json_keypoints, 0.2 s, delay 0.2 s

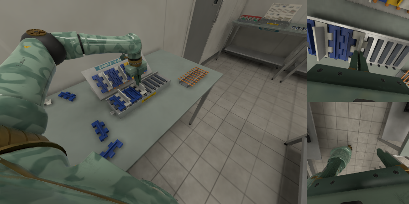R 383 -458 1100, 1 0 -100, 0 -100 0, 110. L 551 327 958, 0 -1 -100, 94 -34 1, 4. Base. Head 26 49. Camera 149 34 1339, 59 29 -75, 44 -90 0
{"right": {"points": [382.1, -457.7, 1220.1, 382.8, -392.6, 1100.2, 382.7, -522.6, 1100.0]}, "left": {"points": [550.4, 328.3, 1078.2, 562.2, 323.1, 958.3, 539.7, 331.4, 958.1]}, "base": [0.0, 0.0, 0.000], "head": [0.451, 0.848]}

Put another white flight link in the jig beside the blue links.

{"left": {"points": [548.9, 327.2, 1065.8, 558.8, 322.8, 945.9, 539.9, 329.5, 945.8]}, "base": [0.1, 0.2, 0.000]}
